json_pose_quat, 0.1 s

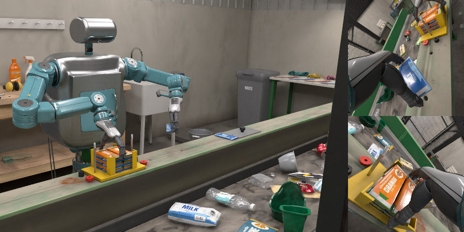R 435 -151 74, 2 -9 -100, 100 0 2, 96, tips 15 -26 115, 21 120 116, 4 120 117. L 434 207 126, 7 4 -100, -71 70 -2, 96, tips 16 19 119, 22 -112 121, 4 -111 123. Base. Camera 1644 -1040 593, -68 70 -23, 71 70 3
{"right": {"position": [0.435, -0.151, 0.074], "rotation": [0.037, 0.707, 0.706, -0.026], "gripper": 0.096, "thumb": [0.015, -0.026, 0.115], "index": [0.021, 0.120, 0.116], "middle": [0.004, 0.120, 0.117]}, "left": {"position": [0.434, 0.207, 0.126], "rotation": [0.042, -0.385, 0.922, 0.006], "gripper": 0.096, "thumb": [0.016, 0.019, 0.119], "index": [0.022, -0.112, 0.121], "middle": [0.004, -0.111, 0.123]}, "base": [0.000, 0.000, 0.000]}

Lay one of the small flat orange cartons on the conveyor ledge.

{"right": {"rotation": [0.037, 0.706, 0.707, -0.027], "thumb": [0.016, -0.026, 0.115], "middle": [0.004, 0.121, 0.117]}, "left": {"position": [0.432, 0.272, 0.109], "rotation": [0.041, -0.452, 0.891, 0.013], "thumb": [0.015, 0.015, 0.120], "index": [0.021, -0.106, 0.123], "middle": [0.004, -0.107, 0.124]}}
